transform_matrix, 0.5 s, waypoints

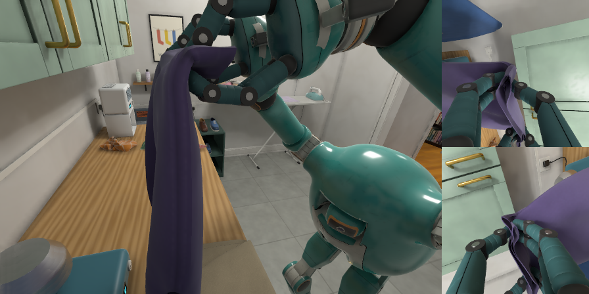R 638 -54 1416, 97 -16 -20, -15 26 -95, 0, tips 0 -11 146, 12 3 146, -12 3 146. L 665 64 1429, 96 -16 -21, 16 -26 95, 0, tips 0 -6 141, 12 -22 146, -12 -21 145. Base. Camera 728 252 1433, -42 -79 -44, -89 45 3
right matrix: -0.205 -0.151 0.967 0.638 -0.952 0.261 -0.161 -0.054 -0.228 -0.953 -0.198 1.416; gripper: 0.000; thumb: 0.000 -0.011 0.146; index: 0.012 0.003 0.146; middle: -0.012 0.003 0.146
left matrix: 0.208 0.160 0.965 0.665 0.953 -0.255 -0.163 0.064 0.220 0.954 -0.206 1.429; gripper: 0.000; thumb: 0.000 -0.006 0.141; index: 0.012 -0.022 0.146; middle: -0.012 -0.021 0.145
base: 0.000 0.000 0.000

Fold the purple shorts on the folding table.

right matrix: -0.201 -0.138 0.970 0.638 -0.935 0.324 -0.147 -0.086 -0.293 -0.936 -0.194 1.416; thumb: 0.000 0.017 0.129; index: 0.012 -0.019 0.134; middle: -0.012 -0.017 0.134
left matrix: 0.202 0.136 0.970 0.667 0.936 -0.319 -0.150 0.032 0.289 0.938 -0.192 1.438; thumb: 0.000 -0.024 0.128; index: 0.012 -0.002 0.139; middle: -0.012 -0.004 0.139
